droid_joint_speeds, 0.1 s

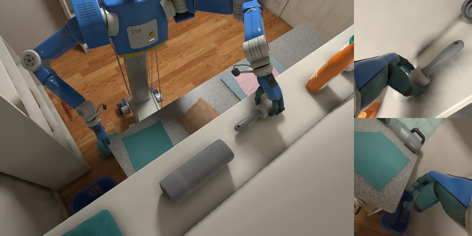R joints -13 68 -18 116 32 -42 39, 430 -379 96, 0 0 -100, 100 4 0, 34, tips 15 22 125, 21 71 125, 4 71 125. L joints 100 58 -76 72 -113 67 -130, 767 225 573, 25 5 -97, -95 -16 -26, 47, tips 16 -14 125, 21 -76 125, 4 -77 125. Torso joints 858. Base. Camera 952 -282 1290, -36 24 -90, 44 89 6

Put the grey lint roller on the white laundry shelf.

[0.01, 0.00, -0.01, -0.01, 0.01, 0.00, 0.00, 0.65, 0.000, 0.000, 0.000, 0.000, 0.000, 0.000, 0.000, 0.000, 0.000, -0.01, -0.02, -0.01, -0.01, -0.01, -0.01, 0.01, 0.66, -0.005, 0.060, 0.014, -0.005, -0.042, 0.004, -0.001, -0.013, 0.005, 0.000, 0.000, 0.000, 0.00]
